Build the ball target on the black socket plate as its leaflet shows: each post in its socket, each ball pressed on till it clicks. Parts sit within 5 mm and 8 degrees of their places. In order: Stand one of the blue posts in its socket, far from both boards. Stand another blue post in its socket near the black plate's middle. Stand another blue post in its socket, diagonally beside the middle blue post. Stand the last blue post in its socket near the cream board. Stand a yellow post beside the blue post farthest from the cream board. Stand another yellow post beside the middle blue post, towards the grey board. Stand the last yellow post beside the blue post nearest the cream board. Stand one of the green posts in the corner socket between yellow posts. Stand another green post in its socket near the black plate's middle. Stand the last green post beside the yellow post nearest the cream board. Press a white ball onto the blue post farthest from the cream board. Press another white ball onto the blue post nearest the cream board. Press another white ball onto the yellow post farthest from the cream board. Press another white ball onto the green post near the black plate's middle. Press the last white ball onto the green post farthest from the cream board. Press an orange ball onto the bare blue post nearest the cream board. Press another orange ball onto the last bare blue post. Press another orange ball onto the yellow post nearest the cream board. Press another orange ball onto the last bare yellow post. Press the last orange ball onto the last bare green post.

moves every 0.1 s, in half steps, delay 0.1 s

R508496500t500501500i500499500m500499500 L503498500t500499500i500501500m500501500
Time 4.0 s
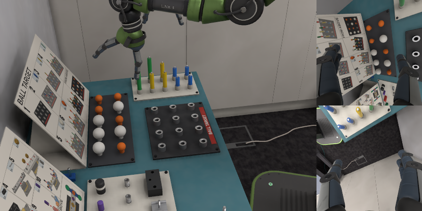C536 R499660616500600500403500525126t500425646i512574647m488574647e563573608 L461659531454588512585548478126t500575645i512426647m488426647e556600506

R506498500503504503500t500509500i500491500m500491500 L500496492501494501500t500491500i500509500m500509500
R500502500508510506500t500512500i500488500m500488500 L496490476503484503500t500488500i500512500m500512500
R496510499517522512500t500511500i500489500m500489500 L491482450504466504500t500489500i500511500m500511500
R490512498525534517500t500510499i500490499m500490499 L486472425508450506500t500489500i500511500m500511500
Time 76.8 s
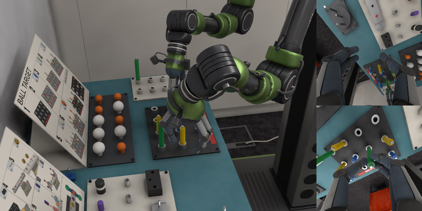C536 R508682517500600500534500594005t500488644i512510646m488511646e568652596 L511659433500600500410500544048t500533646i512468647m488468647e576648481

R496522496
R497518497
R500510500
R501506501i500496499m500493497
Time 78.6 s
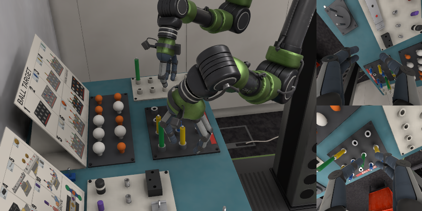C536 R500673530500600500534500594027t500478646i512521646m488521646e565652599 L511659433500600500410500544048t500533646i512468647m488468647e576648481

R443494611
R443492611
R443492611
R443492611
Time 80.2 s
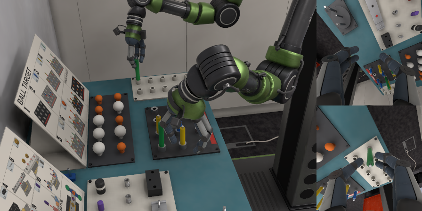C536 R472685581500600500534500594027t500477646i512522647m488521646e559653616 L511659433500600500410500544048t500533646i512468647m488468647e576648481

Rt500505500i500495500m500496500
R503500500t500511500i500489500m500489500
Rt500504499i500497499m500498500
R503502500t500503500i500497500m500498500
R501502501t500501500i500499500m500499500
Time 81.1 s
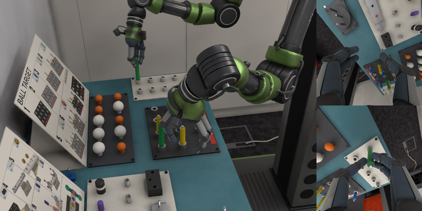C536 R472686580500600500534500594009t500487645i512513647m488514646e560653616 L511659433500600500410500544048t500533646i512468647m488468647e576648481

R503484503t500507497i500495498m500495498
R503470503t500506497i500496498m500496498
R503456497t500505498i500496499m500496499
R510446476i500496499m500495499
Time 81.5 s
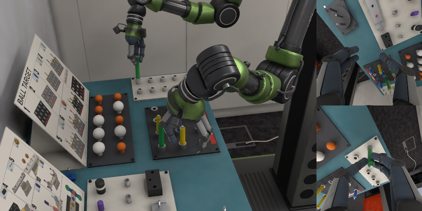C536 R472683580500600500534500594006t500489644i512511646m488513646e559653616 L511659433500600500410500544048t500533646i512468647m488468647e576648481

R521446447
R531464417
R539484396t500505498m500494498
R543498386t500506498
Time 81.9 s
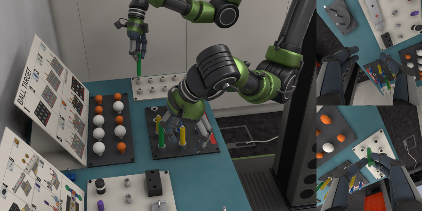C536 R476675570500600500534500594006t500489644i512511646m488513646e558652613 L511659433500600500410500544048t500533646i512468647m488468647e576648481

R543502383i500496499
R543504383
R542504385i500495498
R542504390t500507497m500493497
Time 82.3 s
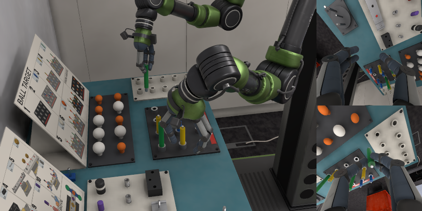C536 R483676549500600501534499594006t500489644i512511646m488513646e559651606 L511659433500600500410500544048t500533646i512468647m488468647e576648481

R539508402i500494497
R528516431i500494498
R516524462i500495498m500493497
R507522487
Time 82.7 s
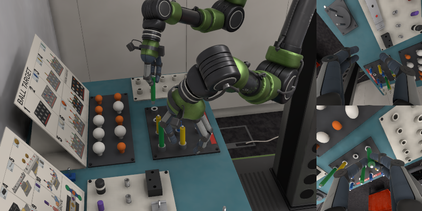C536 R489678532500600501534499594005t500489644i512510646m488513646e560650599 L511659432500600500410500544048t500533646i512468647m488468647e576648481

hold
hold
hold
hold
R503500503
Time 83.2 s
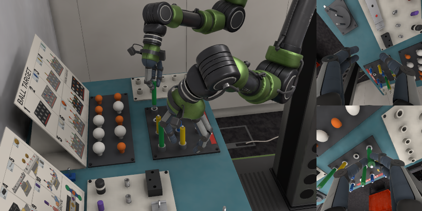C536 R489680531500600500534500594005t500489644i512510646m488513646e560650599 L511659433500600500410500544048t500533646i512468647m488468647e576648481

R503504506
R503512506
R501518504
R499522499
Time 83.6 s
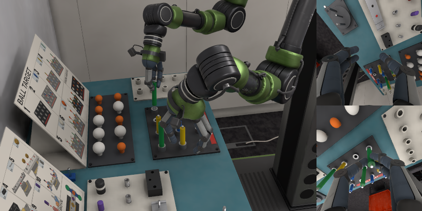C536 R490682532500600500534500594005t500489644i512510646m488513646e561650600 L511659433500600500410500544048t500533646i512468647m488468647e576648481

R499520496
R499516496
R500512500
hold
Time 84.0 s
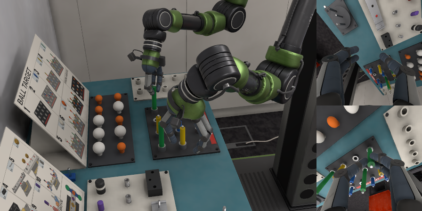C536 R489685531500600500534500594005t500489644i512510646m488512646e561651600 L511659433500600500410500544048t500533646i512468647m488468647e576648481

hold
hold
R501502501t500504499i500498499m500496499 L491504517
Rt500500501i500499500m500499500 L477512533
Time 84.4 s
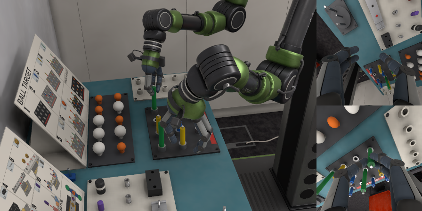C536 R489686531500600500534500594005t500489644i512510646m488512646e561650600 L511659433500600500410500544048t500533646i512468647m488468647e576648481

R503500503t500498500i500502500m500502500 L458524560
R503494503t500497500i500503500m500503500 L445532578
R503476503t500497499i500504500m500504500 L433538592
R501452504t500492500i500509500m500508500 L429540596
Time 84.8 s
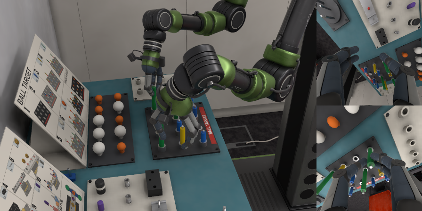C536 R489685531500600500534500594010t500486645i512512646m488515646e561651599 L503664443500600500410500543048t500533646i512468647m488468647e575650486

R502424517t500492500 L429542599
R505408534i500507501m500504501 L429542599
R506420569t500497501 L429542599
R506444605 L429542599
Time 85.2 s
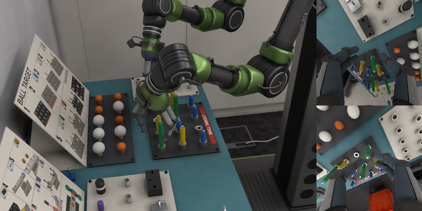C536 R489672534500600500534500594025t500479645i512520646m488521647e559650599 L490672460501600500410501544048t500533646i512468647m488468647e573651494

R507464629 L427542600
R507470635 L427542600
R509472636 L429542599
R507472635 L427542598
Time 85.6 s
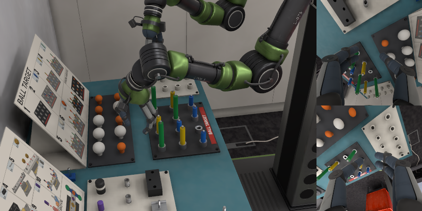C536 R490665556500600499534501594026t500478646i512521647m488521647e562653607 L477680478501600500410501544048t500533646i512468647m488468647e569651500

R507474632 L429544596
R506476622 L430548592
R505480598 L449562571
R506484569 L468574545
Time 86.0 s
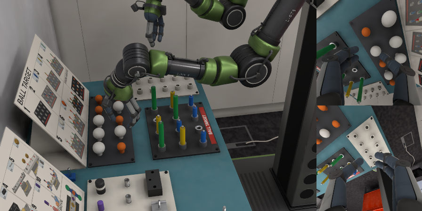C536 R491661578500600499534501594026t500478646i512521647m488521647e565655615 L464689495501600500410501544048t500533646i512468647m488468647e563649505

R503490538 L487572521
L497556506
R503498503 L501532501
hold
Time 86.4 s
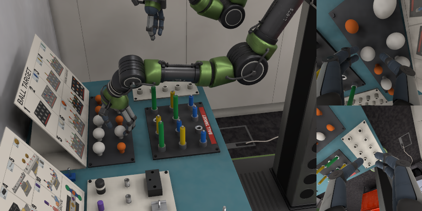C536 R491659585500600500534500594026t500478646i512521647m488521647e565655618 L461700499501600500410501544048t500533646i512468647m488468647e561648507

L503502500
hold
hold
hold
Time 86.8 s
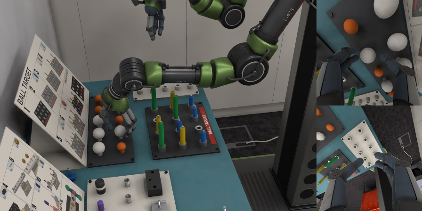C536 R491659585500600500534500594026t500478646i512521647m488521647e565655618 L461701499500600500410500544048t500533646i512468647m488468647e562648507

hold
R501500499 L500500497
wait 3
L504496504
L508494509
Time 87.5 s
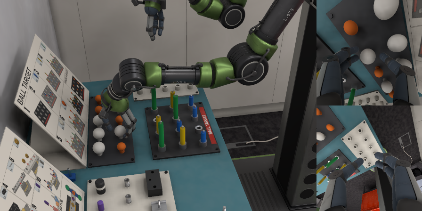C536 R491659585500600500534500594026t500478646i512521647m488521647e565655618 L461702498500600500410500544048t500533646i512468647m488468647e562648506

hold
hold
hold
hold
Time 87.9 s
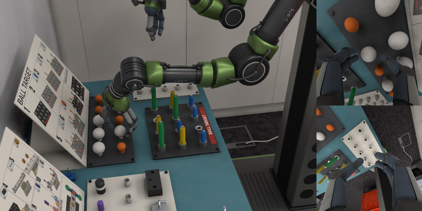C536 R491659585500600500534500594026t500478646i512521647m488521647e565655618 L461701499500600500410500544048t500533646i512468647m488468647e563649507

Lt500491500i500508500m500508500
L501500499t500497500i500502500m500502500
Lt500490498i500507499m500507499
L503502500t500494500i500505500m500505500
L501502501t500495500
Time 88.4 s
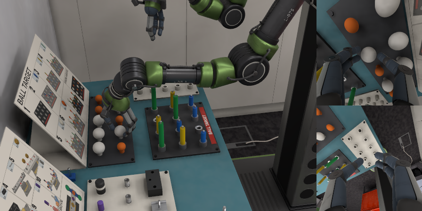C536 R491659585500600500534500594026t500478646i512521647m488521647e565655618 L461701499500600500410500544035t500526645i512473646m488473646e562649507

Lt500502500i500504500m500499500
L501498501t500495498i500504499m500504499
L503492500t500486495i500509497m500510497
L503474500t500482493i500511496m500513496
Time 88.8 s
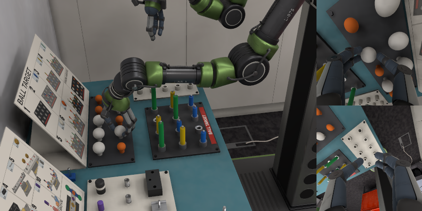C536 R491659585500600500534500594026t500478646i512521647m488521647e565655618 L461702499500600500410500544031t500524645i512476646m488475646e562649507

L506452500t500487496i500509497m500510497
L518426499t500487496i500511497m500511497
L537408495m500512497
L568412487
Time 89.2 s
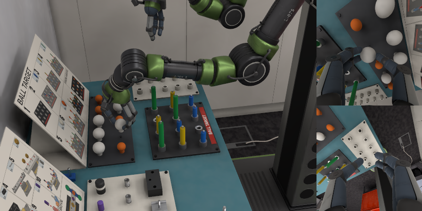C536 R491659585500600500534500594026t500478646i512521647m488521647e565655618 L463693499500600500410500544029t500522644i512476646m488475646e563649507

L595428483t500485495i500513496m500514496
L616450480t500483494i500514495m500515495
L626464478t500482493i500515495m500516495
L629474479
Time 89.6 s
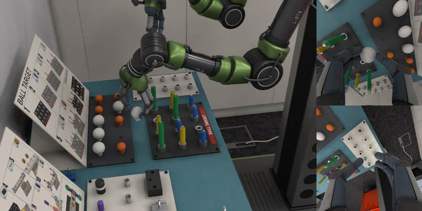C536 R491659585500600500534500594026t500478646i512521647m488521647e565655618 L479680496499600500410499543029t500522644i512477646m488476646e573653507

L631478477t500482494
L631478477
L631478477
L629480479
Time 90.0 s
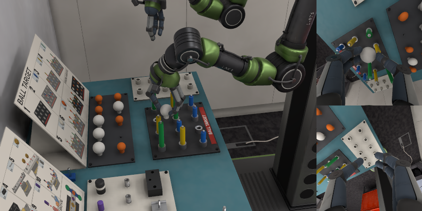C536 R491659585500600500534500594026t500478646i512521647m488521647e565655618 L502676492499600500410499543029t500522644i512477646m488476646e590658509

L626488478
L611516482
L589546486
L555560491
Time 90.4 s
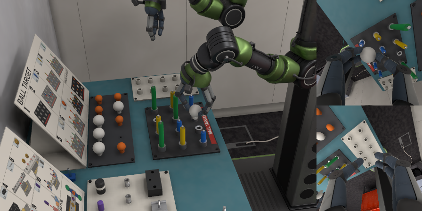C536 R491659585500600500534500594026t500478646i512521647m488521647e565655618 L523676488499600500410499543029t500522644i512477646m488476646e606659515

L527554496
L508532500
L503514500
hold
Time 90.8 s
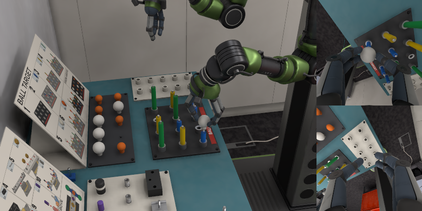C536 R491659585500600500534500594026t500478646i512521647m488521647e565655617 L528684487500600500410500544029t500522644i512477646m488476646e614659520

hold
hold
L503502500
L501506499
L501516499
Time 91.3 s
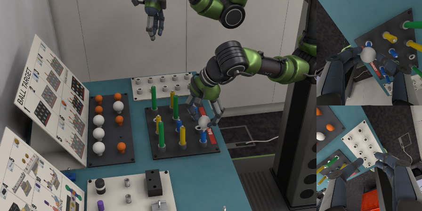C536 R491659585500600500534500594026t500478646i512521647m488521647e565655617 L528685487500600500410500544029t500522644i512477646m488476646e614658520

L500524500
L501528501
L501528501
L504524501
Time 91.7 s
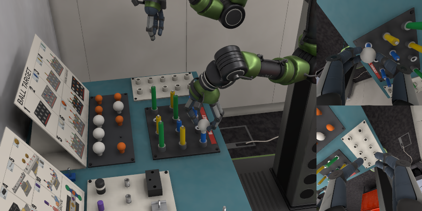C536 R491659585500600500534500594026t500478646i512521647m488521647e565655617 L528688487500600500410500544029t500522644i512477646m488476646e615658520

hold
hold
hold
hold
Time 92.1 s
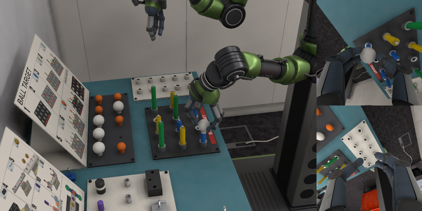C536 R491659585500600500534500594026t500478646i512521647m488521647e565655618 L528688487499600499410500544029t500522644i512477645m488476645e615658520

R501498499 L504514501t500486496i500511498m500512498
L504508501t500495499i500504500m500504500
L504502501t500501500i500499500m500499500
L503498500t500502500i500498500m500498500
L503494500t500503500i500497500m500497500
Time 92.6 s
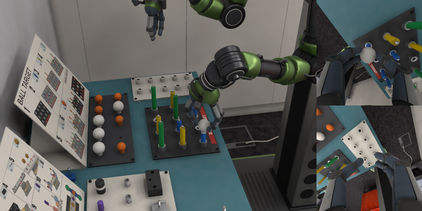C536 R491659585500600500534500594026t500478646i512521647m488521647e565655617 L528688487500600499410500544031t500523644i512475646m488474646e615658520

L503486500t500504500i500496500m500496500
L504470501t500508500i500494500m500494500
L497454506t500507501i500495501m500496501
L473444521t500505501
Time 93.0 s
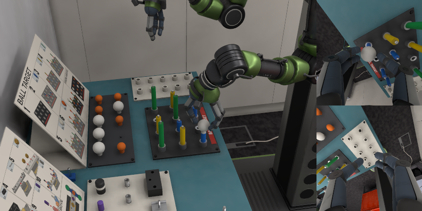C536 R491659585500600500534500594026t500478646i512521647m488521647e565655617 L528686487500600500410500544040t500528644i512471646m488470646e615658520

L443448538m500499500
L415470556500502500500
L400496569t500501500
L391514574
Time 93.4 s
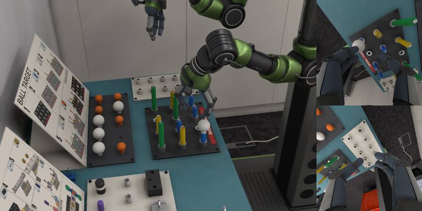C536 R491659585500600500534500594026t500478646i512521647m488521647e565655617 L519678492500600499410500544048t500533645i512468647m488468647e607659515

L390518576
L390520576
L390520576
L390520576500502503500
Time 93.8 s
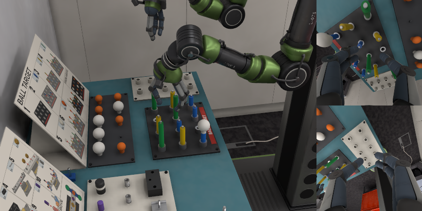C536 R491659585500600500534500594026t500478646i512521647m488521647e565655617 L500681505501600499410501544048t500533645i512468647m488468646e593658512

L391520574
L391520574
L391522574
L388522574501502501500
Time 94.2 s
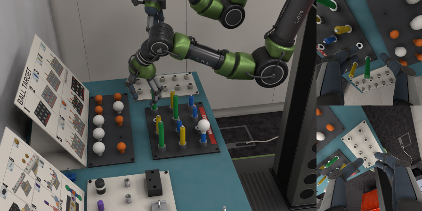C536 R491659585500600500534500594026t500478646i512521647m488521647e565655617 L480685519501600499411501545048t500533645i512468647m488468646e577655514

L394526571
L415544556
L443566538
L473570518
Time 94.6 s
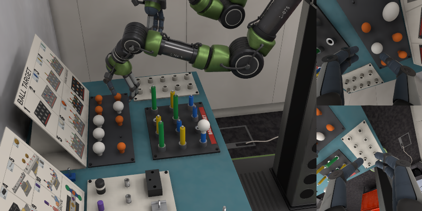C536 R491659585500600500534500594026t500478646i512521647m488521647e565655617 L461690531501600499411501546048t500533645i512468647m488468646e561648517

L491558505
L501536499
hold
hold
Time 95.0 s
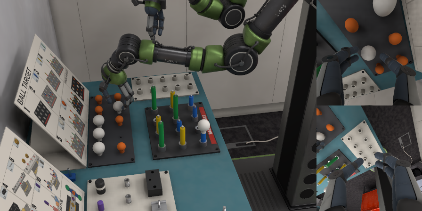C536 R491659585500600500534500594026t500478646i512521647m488521647e565655618 L457700534501600500411501546048t500533645i512468647m488468646e559647518

hold
L501500499
Lt500496500i500504500m500504500
Lt500489500i500511500m500511500
L501500501t500495499i500504499m500504499
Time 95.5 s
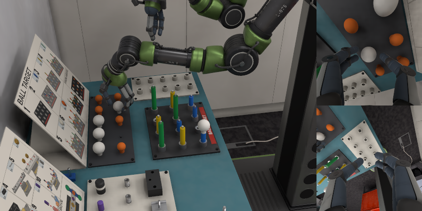C536 R491659585500600500534500594026t500478646i512521647m488521647e565655618 L457701534500600500411500546047t500533645i512468647m488468646e559647518

L501502501t500498500i500502500m500502500
L501502501t500496500i500504500m500504500
L503502500t500496501m500503501
Lt500496500i500505500m500504500
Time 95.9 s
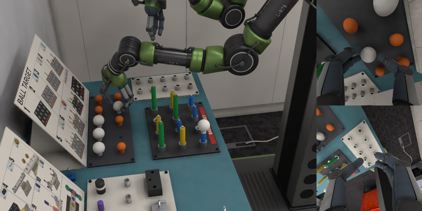C536 R491659585500600500534500594026t500478646i512521647m488521647e565655618 L457702534500600500411500546035t500526645i512474646m488474646e559647518

L503498500t500496499i500503499
L503492500t500488496i500509497m500509497
L503474500t500481492i500514495m500514495
L501452499t500481492i500515495m500515495
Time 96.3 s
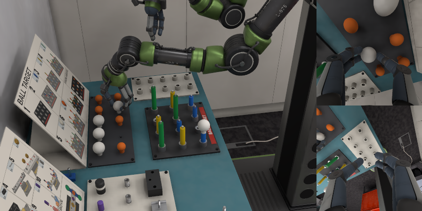C536 R491659585500600500534500594026t500478646i512521647m488521647e565655618 L457701534500600500411500546030t500524645i512477646m488476646e559647518

L501422499t500481493i500516495m500516495
L503400500
L517384500
L535384502
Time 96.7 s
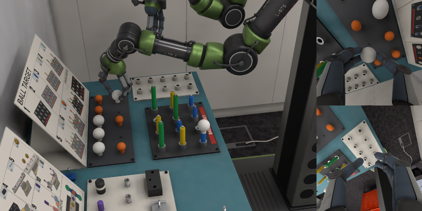C536 R491659585500600500534500594026t500478646i512521647m488521647e565655618 L457687534500600500411500546029t500523644i512477646m488476646e558647518

L568404504
L598432503
L620462504
L629482504
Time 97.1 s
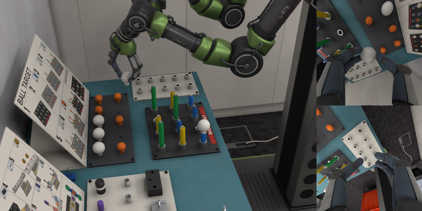C536 R491659585500600500534500594026t500478646i512521647m488521647e565655618 L469671534499600500411500546029t500523644i512477646m488476646e563649518

L631492504
L631496504
L631496504
L631498504
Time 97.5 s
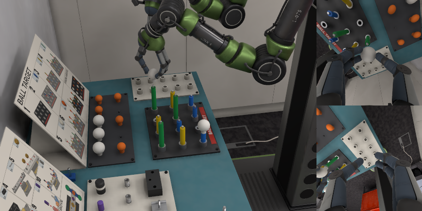C536 R491659585500600500534500594026t500478646i512521647m488521647e565655618 L492669535499600500411499546028t500522644i512477646m488476646e580656517

L631508504
L626524504
L600552503
L571572501
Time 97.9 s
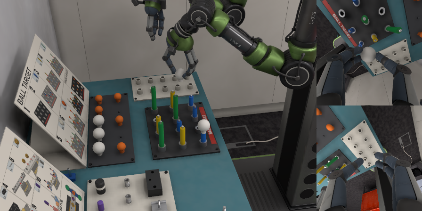C536 R491659585500600500534500594026t500478646i512521647m488521647e565655618 L515672536500600500411500546028t500522644i512477646m488476646e601659515

L540574501
L520560500
L506534500
hold
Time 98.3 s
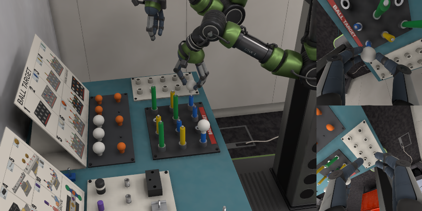C536 R491659585500600500534500594026t500478646i512521647m488521647e565655617 L522684536500600500411500546028t500522644i512477646m488476646e616658512

hold
hold
L503500500
L503504500
L503514500
